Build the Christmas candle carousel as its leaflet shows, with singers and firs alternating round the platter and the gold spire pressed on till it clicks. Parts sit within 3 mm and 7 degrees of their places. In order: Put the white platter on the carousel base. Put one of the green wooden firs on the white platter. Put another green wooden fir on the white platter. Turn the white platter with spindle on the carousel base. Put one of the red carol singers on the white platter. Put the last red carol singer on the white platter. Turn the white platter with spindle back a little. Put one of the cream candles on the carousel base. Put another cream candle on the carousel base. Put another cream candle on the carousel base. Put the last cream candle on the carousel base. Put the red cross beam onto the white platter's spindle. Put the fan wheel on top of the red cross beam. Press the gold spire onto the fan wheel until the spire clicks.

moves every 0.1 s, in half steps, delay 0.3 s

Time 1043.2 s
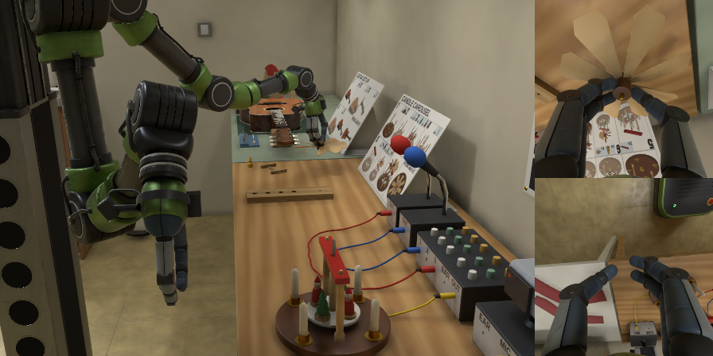C518 R466592411500600500493500600017t500483646i512516646m488516647e422592479 L544615705518598489553500585018t500517645i512482646m488483646e459564641

L495426419500514500500
L492452392499520502500
L490474371499524502500
L489486361499526502500
L486494357500526500500
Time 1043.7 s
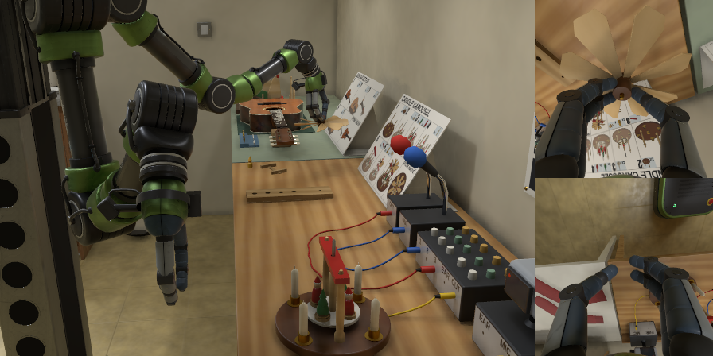C518 R466592411500600500493500600017t500483646i512516646m488516647e422592479 L544594697517598489557499582018t500517645i512482646m488483646e459565639

L486498357500526500500
L486498357497526501500
L487498355497526501500
L487498355497526501500
L487498355500526500500
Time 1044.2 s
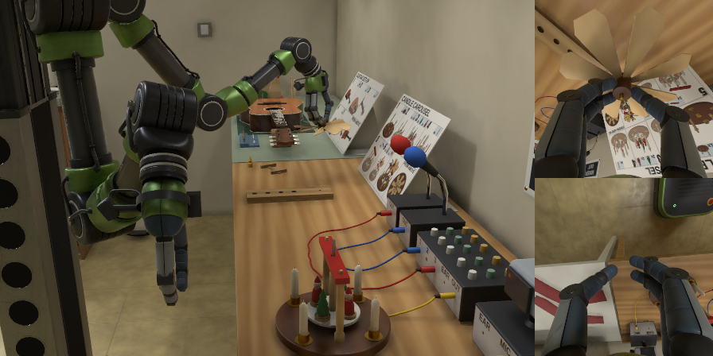C518 R466592411500600500493500600017t500483646i512516646m488516647e422592479 L542592668515598486571499570018t500517645i512482646m488483646e454575626

L488496358500526500500
L490496359500526500500
L488498358497526501500
L488498358497526501500
L486498357497526501500
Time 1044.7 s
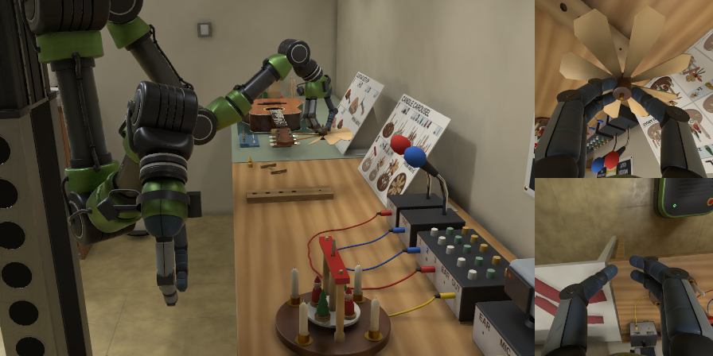C518 R466592411500600500493500600017t500483646i512516646m488516647e422592479 L539592639512598484583499556018t500517645i512482646m488483646e449581614

L486498357500526500500
L487496355500524500500
L487496355500524500500
L489494356497526501500
L490494359497526501500
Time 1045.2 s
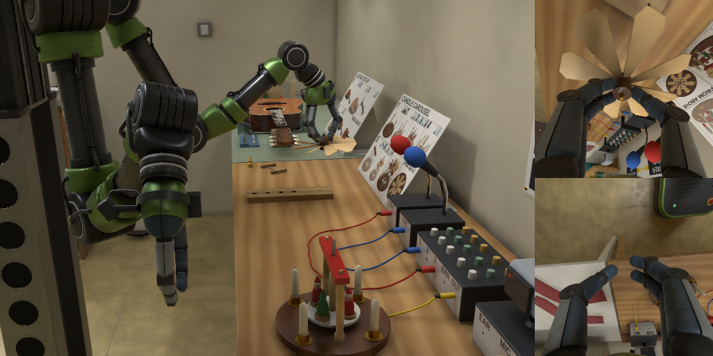C518 R466592411500600500493500600017t500483646i512516646m488516647e422592479 L537591609509598482592499540018t500517645i512482646m488483646e445584604

L490494359497526501500
L487494360498526499500
L487494360498526499500
L485496359500526500500
L485496359500526500500
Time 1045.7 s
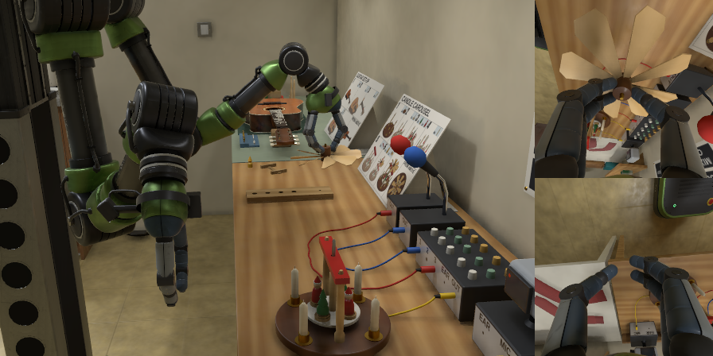C518 R466592411500600500493500600017t500483646i512516646m488516647e422592479 L535591579505598481597500523018t500517645i512482646m488483646e444585595

L486496357498526499500
L488494358498526499500
L487496360497526501500
L487496360497524501500t500495498m500506497
L487494360498524499500
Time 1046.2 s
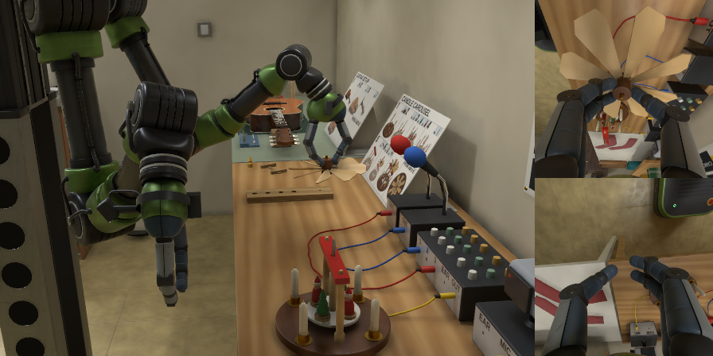C518 R466592411500600500493500600017t500483646i512516646m488516647e422592479 L533590550501598480600500505018t500517645i512482646m488483646e446583585

L488494358498524499500
L490494359498526499500
L489496361498526499500
L488496362498526499500
L487496360500526500500
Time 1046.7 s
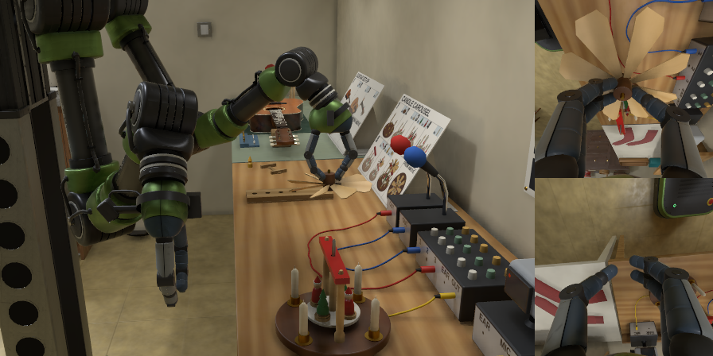C518 R466592411500600500493500600017t500483646i512516646m488516647e422592479 L531589520498598480599500487018t500518645i512483646m488484645e450579573

L486494357498526499500
L486494357498526499500
L485494359498524499500
L487494371498522499500
L488496390498520499500
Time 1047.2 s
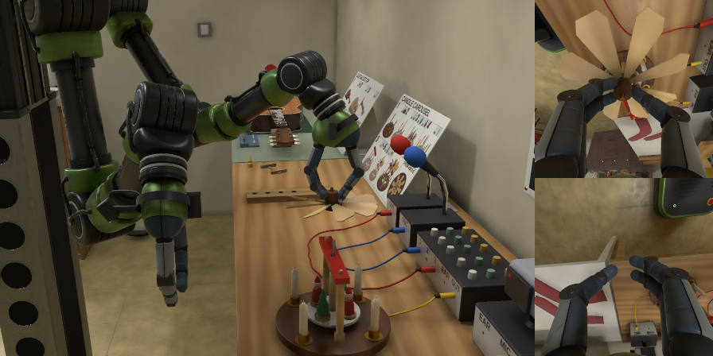C518 R466592411500600500493500600017t500483646i512516646m488516647e422592479 L529589491494598481595500468018t500518645i512483646m488484645e454570559

L491504422498514499500
L493510450498510499500
L498510476
hold
hold
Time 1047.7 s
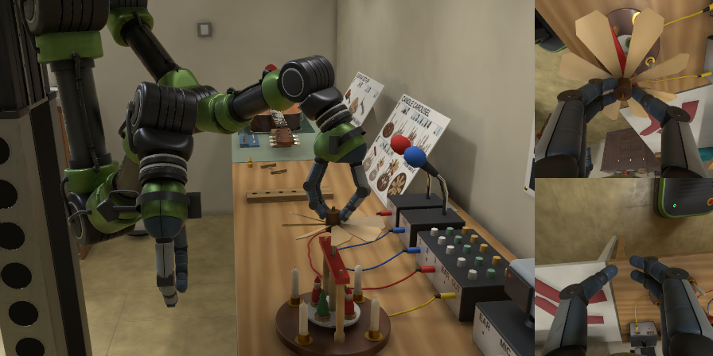C518 R466592410500600500493500600017t500483646i512516646m488516647e422592479 L527589467491598482589500455018t500518645i512483646m488484645e458558546

hold
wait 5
L497498505
hold
hold
L498498503
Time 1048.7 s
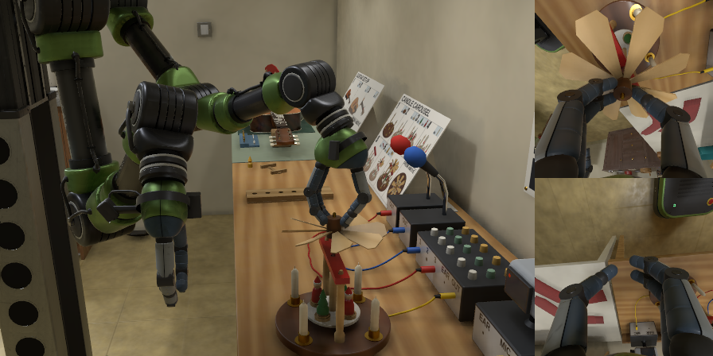C518 R466592411500600500493500600017t500483646i512516646m488516647e422592479 L527590465491598482589500454018t500518645i512483646m488484645e458557544

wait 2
L497500501503498499500
L497502501507494499500
L497504501510492499500
L499506502510494499500
L499508502i500506498m500504499
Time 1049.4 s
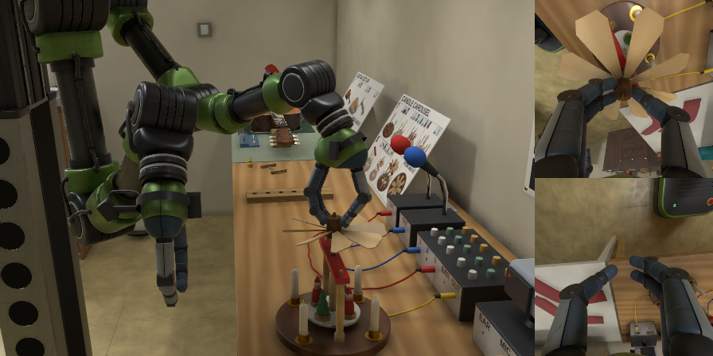C518 R466592411500600500493500600017t500483646i512516646m488516647e422592479 L527591465491598482589500454018t500518645i512483646m488484645e458557544

L499510502
L498512503
L498512503
L496512503
L497512501
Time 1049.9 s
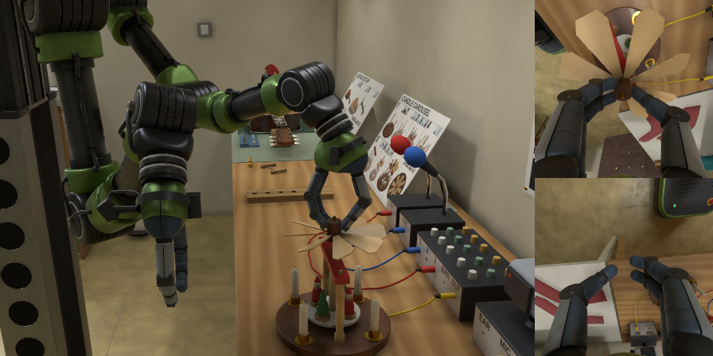C518 R466592410500600500493500600017t500483646i512516646m488516647e422592479 L527592465492599487590502457018t500518645i512483646m488484646e458555542

L497512501
L499512502
L498510503
hold
hold
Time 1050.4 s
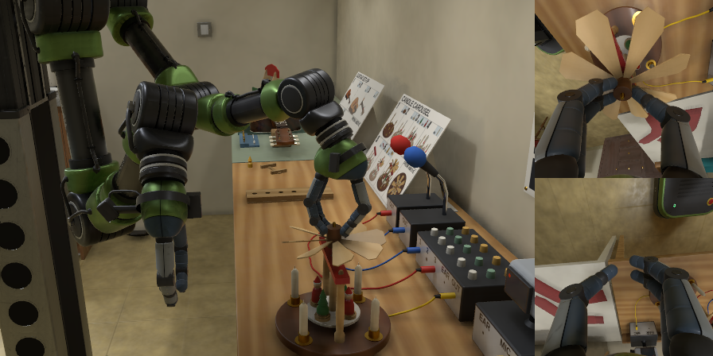C518 R466592411500600500493500600017t500483646i512516646m488516647e422592479 L527595465492599487590502457018t500518645i512483646m488483646e458556543

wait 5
Lt500497499i500503499m500502499
Lt500501500i500501500m500501500
Lt500502500i500498500m500498500
Lt500503500i500497500m500497500
Li500496500m500496500
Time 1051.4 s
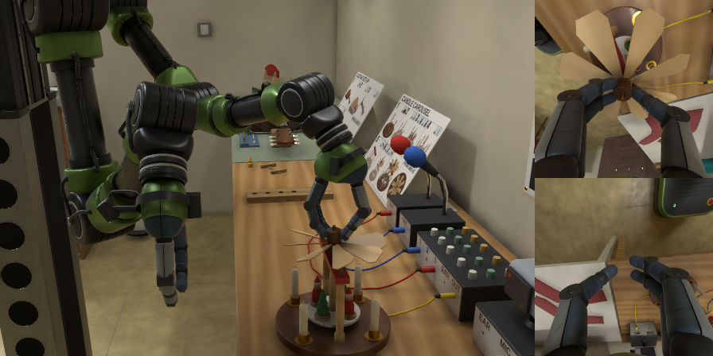C518 R466592411500600500493500600017t500483646i512516646m488516647e422592479 L527597465492599487590502457018t500518645i512483646m488483646e458556543

Lt500502500
Lt500502500i500497500
Lm500498500
L498488503t500502501m500498501
L498472503
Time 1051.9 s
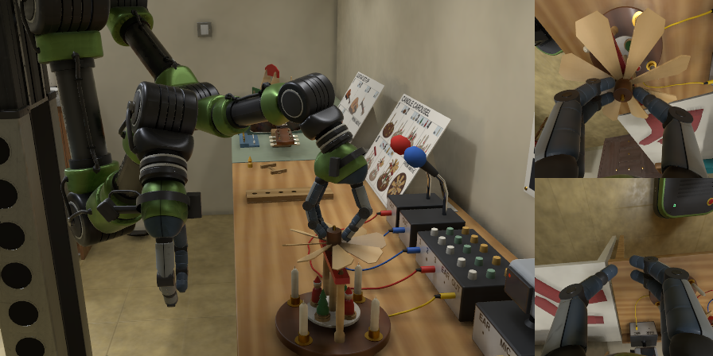C518 R466592411500600500493500600017t500483646i512516646m488516647e422592479 L527597465492599487590502457025t500522645i512479646m488480646e458556543

L498464515500496500500
L497470535501492498500
L494484563501488498500
L493500590501482498500
L491510614502478501500t500499500
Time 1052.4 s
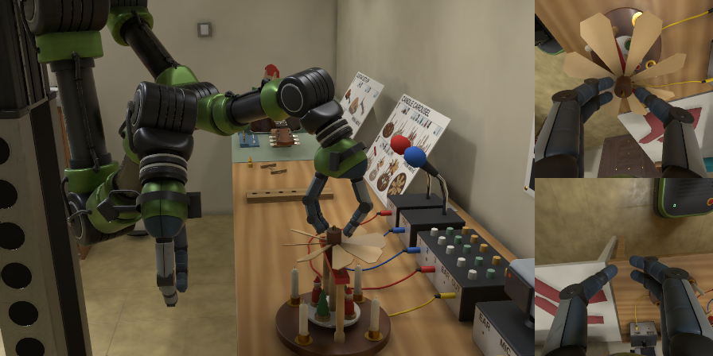C518 R466592411500600500493500600017t500483646i512516646m488516647e422592479 L527595465492599487590502457029t500524646i512478646m488477647e458556543

L491516630502474501500
L492516640503474499500i500501501m500501500
L492516645504472500500
L491514646504472500500
L491514646504472500500
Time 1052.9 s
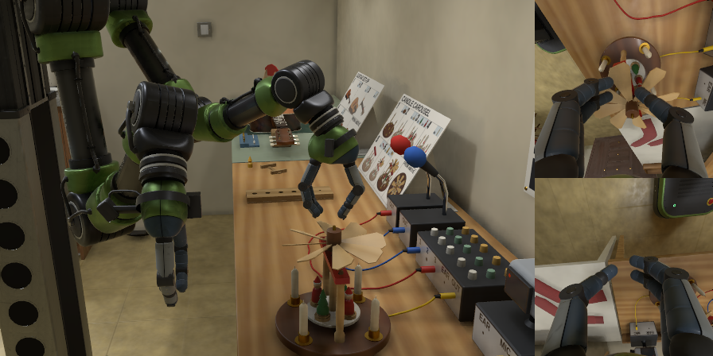C518 R466592411500600500493500600017t500483646i512516646m488516647e422592479 L526593484495599487595501470029t500524646i512478646m488477647e454567553

L490516644504472500500
L489516643503472499500
L486516643503472499500
L486516643504472500500
L486518643503472502500
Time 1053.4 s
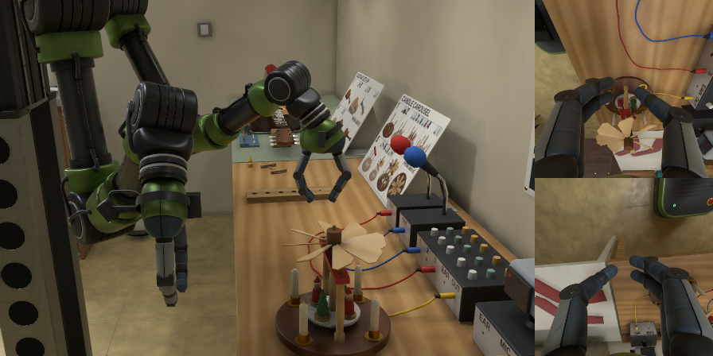C518 R466592411500600500493500600017t500483646i512516646m488516647e422592479 L525597513498599488599501489028t500523646i512478647m488478647e446579568

L486518643503472502500
L486518643503472502500
L484518643504472500500
L482518642504470500500
L481516641503470499500
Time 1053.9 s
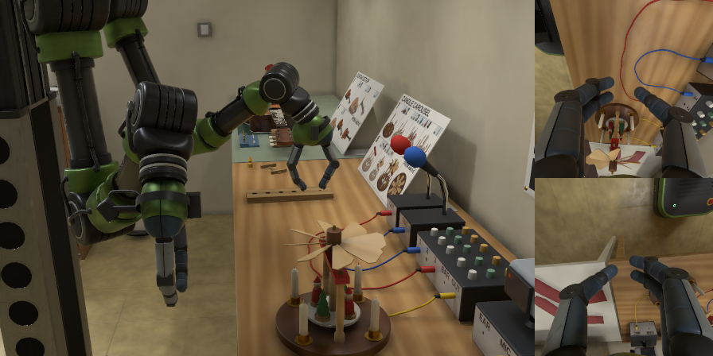C518 R466592411500600500493500600017t500483646i512516646m488516647e422592479 L523600543500599489600501509028t500523646i512478647m488478647e438586582

L478516641503472499500
L477516643504472500500
L475518642504472500500
L475518642503472502500
L473518643503472502500
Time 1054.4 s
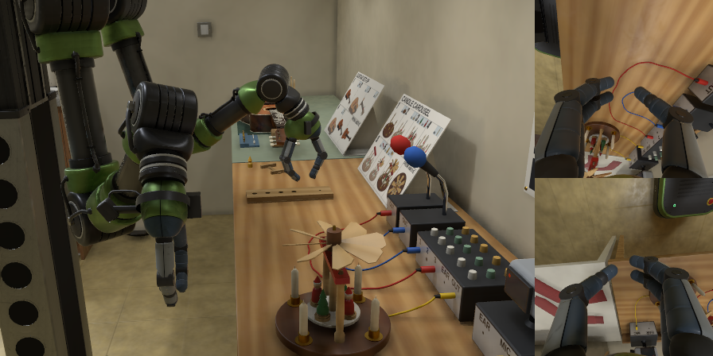C518 R466592411500600500493500600017t500483646i512516646m488516647e422592479 L520604572502600491596501530028t500523646i512478647m488478647e429590592

L473516643503472502500
L471516642504470500500
L471514642504470500500
L469516641504472500500
L466518642503472502500
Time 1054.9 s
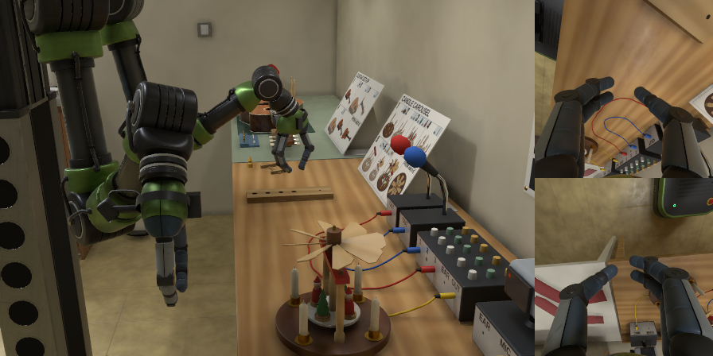C518 R466592411500600500493500600017t500483646i512516646m488516647e422592479 L515608601502600493588502548028t500523646i512478647m488478647e421591597

L464518638503472502500
L461518639503472502500
L461518639503472502500
L461518639503472502500
L462518637503470502500
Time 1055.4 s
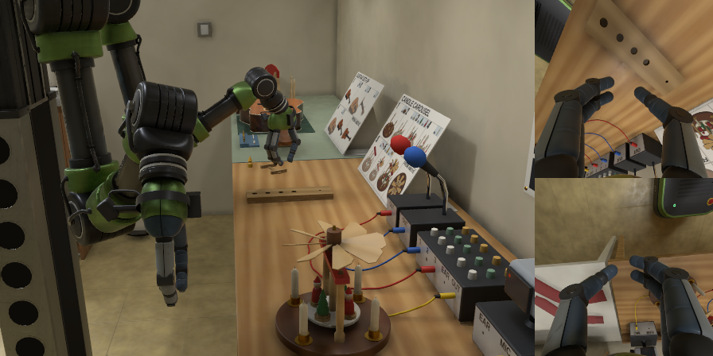C518 R466592411500600500493500600017t500483646i512516646m488516647e422592479 L509611630503600495576501565028t500523646i512478647m488478647e419592601

L460518636503470502500
L459518638504472500500
L457518639503472502500
L455516638503472502500
L455516638503472502500
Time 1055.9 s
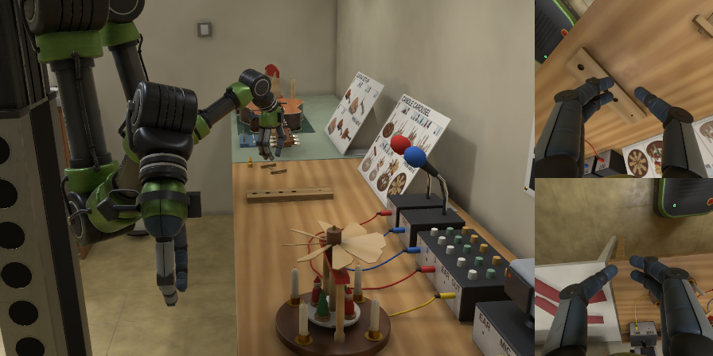C518 R466592411500600500493500600017t500483646i512516646m488516647e422592479 L502615658502600497561501579028t500523646i512478647m488478647e420591605

L455514638503472502500
L453514637503472502500
L454514635503472502500
L455516633503472502500
L458518623503474502500
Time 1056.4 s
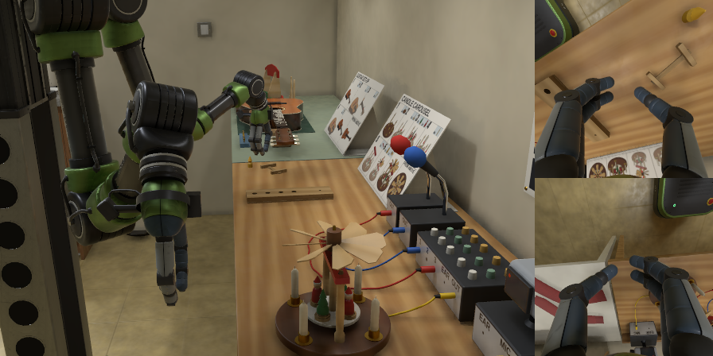C518 R466592411500600500493500600017t500483646i512516646m488516647e422592479 L494619684502600498546501589028t500523646i512478647m488478647e425589615

L462522609503476502500
L469528584502482501500
L481532551502488501500
L491530525
hold
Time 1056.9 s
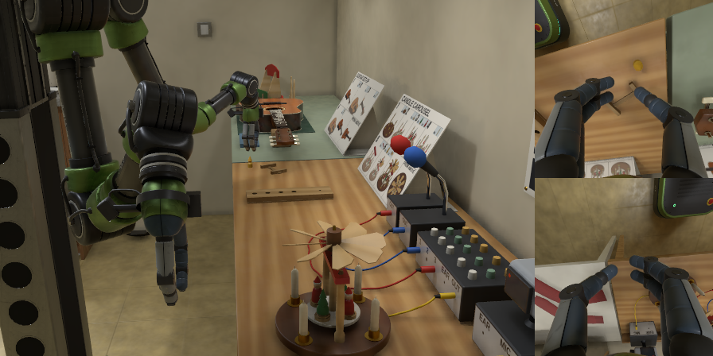C518 R466592411500600500493500600017t500483646i512516646m488516647e422592479 L484623713500600499526501596028t500523646i512479647m488478647e430584628

hold
hold
hold
hold
hold
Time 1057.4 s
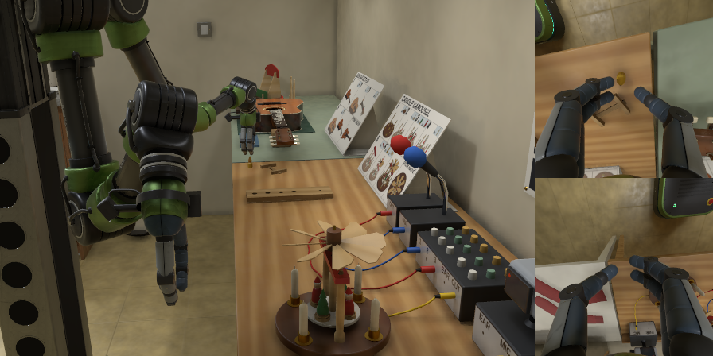C518 R466592411500600500493500600017t500483646i512516646m488516647e422592479 L482628720500600500521500598028t500523646i512479647m488478647e430583632

hold
hold
hold
L497498496
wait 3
L499512497
L500528496t500499500m500501500
L501544494
L500550496t500496500i500503500m500503500
